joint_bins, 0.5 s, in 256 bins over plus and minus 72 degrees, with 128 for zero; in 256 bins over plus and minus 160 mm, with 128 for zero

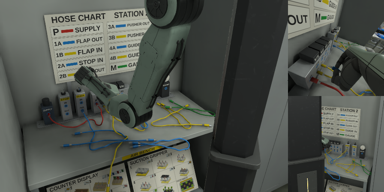R joints 29 16 86 -41 -96 109, 482 -387 98, 22 -24 -95, -74 -67 0, 0, tips 22 45 128, 24 68 131, 8 54 75, -14 52 67. Torso joints 761. Base. Camera -57 642 733, 28 -84 -46, -95 -32 0

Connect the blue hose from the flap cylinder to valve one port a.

128 134 116 129 132 127 0 127 127 130 127 129 129 128 128 128 128 128 128 128 128 128 128
